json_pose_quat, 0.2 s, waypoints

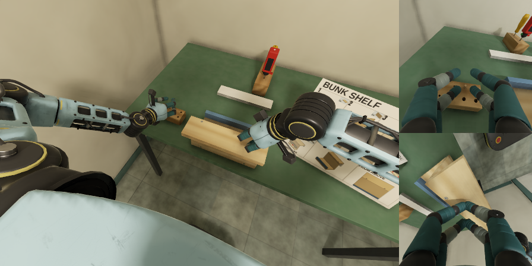R 431 28 218, 20 37 -91, -89 46 0, 0, tips 18 -4 129, 19 4 130, -19 5 130, -19 -4 130. L 528 384 108, 90 4 -43, 10 -99 13, 16, tips 19 16 131, 19 -16 131, -19 -16 131, -19 16 131. Base. Head 27 56. Camera 116 33 671, 49 25 -83, 45 -89 0
{"right": {"position": [0.431, 0.028, 0.218], "rotation": [0.185, -0.507, 0.834, 0.112], "gripper": 0.000, "thumb": [0.018, -0.004, 0.129], "index": [0.019, 0.004, 0.130], "middle": [-0.019, 0.005, 0.130], "ring": [-0.019, -0.004, 0.130]}, "left": {"position": [0.528, 0.384, 0.108], "rotation": [0.029, 0.842, 0.080, 0.533], "gripper": 0.016, "thumb": [0.019, 0.016, 0.131], "index": [0.019, -0.016, 0.131], "middle": [-0.019, -0.016, 0.131], "ring": [-0.019, 0.016, 0.131]}, "base": [0.000, 0.000, 0.000], "head": [0.465, 0.984]}

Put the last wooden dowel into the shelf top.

{"right": {"position": [0.430, 0.027, 0.218], "rotation": [0.185, -0.509, 0.833, 0.112], "thumb": [0.018, 0.028, 0.103], "index": [0.019, -0.040, 0.084], "middle": [-0.019, -0.039, 0.085], "ring": [-0.019, 0.040, 0.085]}, "left": {"position": [0.556, 0.381, 0.090], "rotation": [-0.011, 0.855, 0.026, 0.517], "gripper": 0.015, "index": [0.019, -0.016, 0.132]}, "base": [-0.001, 0.000, 0.000], "head": [0.452, 0.983]}
